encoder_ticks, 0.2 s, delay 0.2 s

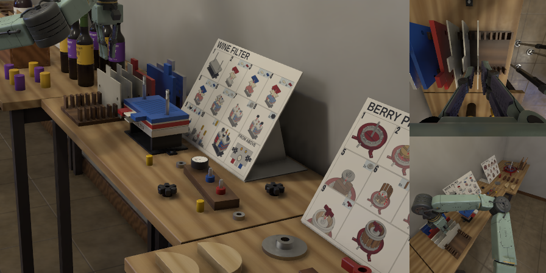R joints 40 102 -68 112 -70 105 139, 626 125 196, 0 -1 -100, -89 -46 0, 15. Torso joints 592. Base. Camera 876 -1866 655, 3 94 -34, 100 -2 3
2508,3209,1270,3323,1248,3247,3632,15,592,0,0,2048

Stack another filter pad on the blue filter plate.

2536,3243,1230,3338,1265,3181,3610,15,591,0,0,2048
